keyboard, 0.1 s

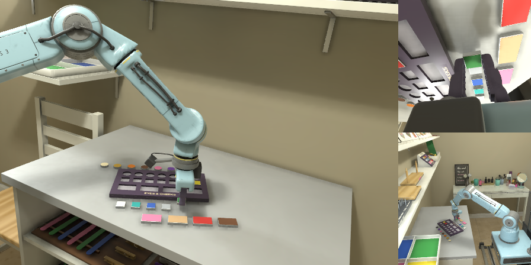R 0 440 721, 0 100 0, 7 0 -100, 23. Camera 478, 4 34 94, 99 -10 0

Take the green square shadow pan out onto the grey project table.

> f8 x23
